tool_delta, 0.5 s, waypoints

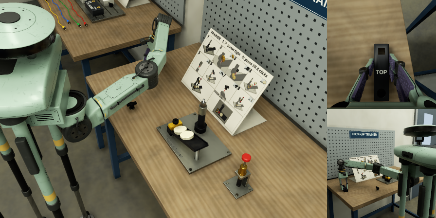R -76 1011 1409, -33 94 -11, -33 0 94, 36. Base. Camera 1037, 0 69 73, 100 -1 0

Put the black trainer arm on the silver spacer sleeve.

R520420427479500559490
